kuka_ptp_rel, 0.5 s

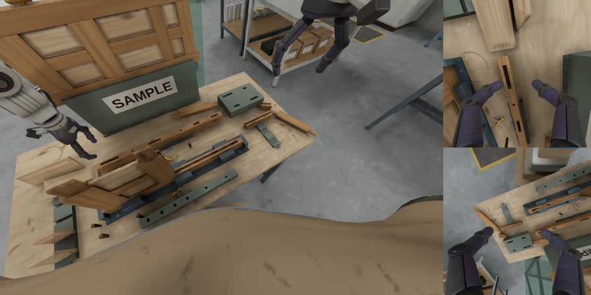R joints 150 20 -125 99 -72 51 70, 382 -219 410, 2 0 -100, 0 100 0, 84, tips 0 -50 146, 0 50 147. L joints 103 49 -121 85 -69 7 -40, 424 432 125, 1 4 -100, 97 24 2, 52, tips 0 35 146, 0 -34 147. Torso joints 517. Base. Camera 97 -7 609, 48 -7 -88, -13 -99 0

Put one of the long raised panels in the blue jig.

R: PTP_REL {A1 -0.07, A2 0.10, A3 -0.05, A4 0.06, A5 0.05, A6 -0.10, A7 -0.02}
L: PTP_REL {A1 0.92, A2 9.63, A3 -6.24, A4 -15.81, A5 2.42, A6 7.39, A7 -19.29}
L: GRIP(52.1)
